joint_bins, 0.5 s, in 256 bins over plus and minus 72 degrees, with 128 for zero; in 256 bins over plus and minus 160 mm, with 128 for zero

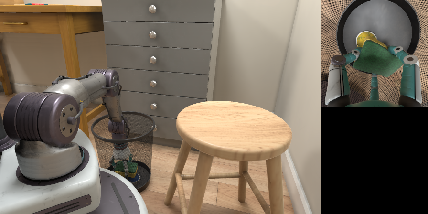R joints -53 87 76 12 86, 311 336 72, 6 8 -99, 84 -54 1, 58, tips 0 -33 124, 33 19 124, -31 18 124. Torso joints 68. Camera 75 -459 719, 43 81 -39, 88 -47 0

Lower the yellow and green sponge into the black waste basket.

128 136 119 129 128 91 128 128 128 128 128 128 128 128 128 128
